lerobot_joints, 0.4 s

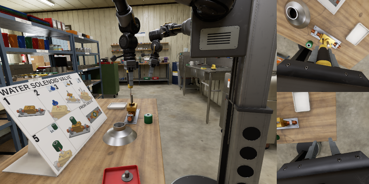R joints 101 53 -114 139 -68 -19 150, 403 -296 203, 23 9 -97, 37 -93 0, 38. L joints 114 -3 -129 112 -44 9 -128, 427 39 203, -1 0 -100, 52 -85 0, 29. Torso joints 804. Camera 138 759 336, 31 -92 -23, -95 -32 -3
{"right_j1.pos": 101.1, "right_j2.pos": 53.1, "right_j3.pos": -114.0, "right_j4.pos": 139.4, "right_j5.pos": -68.0, "right_j6.pos": -19.3, "right_j7.pos": 150.4, "right_grip.pos": 34, "left_j1.pos": 114.3, "left_j2.pos": -2.9, "left_j3.pos": -129.1, "left_j4.pos": 112.5, "left_j5.pos": -44.4, "left_j6.pos": 9.2, "left_j7.pos": -128.1, "left_grip.pos": 26, "t1.pos": 803.5}

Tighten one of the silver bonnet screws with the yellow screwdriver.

{"right_j1.pos": 101.1, "right_j2.pos": 53.1, "right_j3.pos": -114.0, "right_j4.pos": 139.4, "right_j5.pos": -68.0, "right_j6.pos": -19.3, "right_j7.pos": 150.4, "right_grip.pos": 34, "left_j1.pos": 114.6, "left_j2.pos": -1.1, "left_j3.pos": -126.2, "left_j4.pos": 113.3, "left_j5.pos": -47.0, "left_j6.pos": 9.6, "left_j7.pos": -110.0, "left_grip.pos": 0, "t1.pos": 803.4}
